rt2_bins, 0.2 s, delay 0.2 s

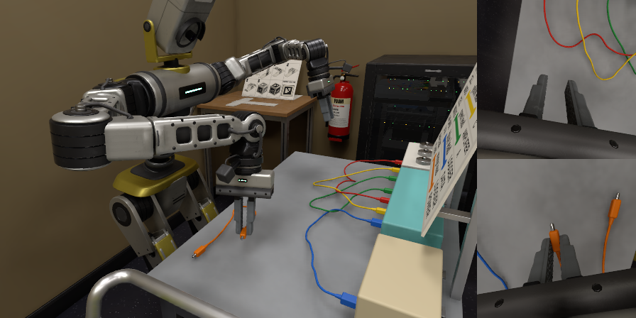R 405 -229 912, 6 -18 -98, -95 -30 0, 11. L 415 294 1029, 29 1 -96, 1 -100 -1, 25. Base. Camera 701 -727 1292, -49 79 -37, 86 51 -3

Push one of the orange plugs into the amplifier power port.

0 135 139 130 128 128 151 255 128 128 128 128 128 128 197 128 128 128
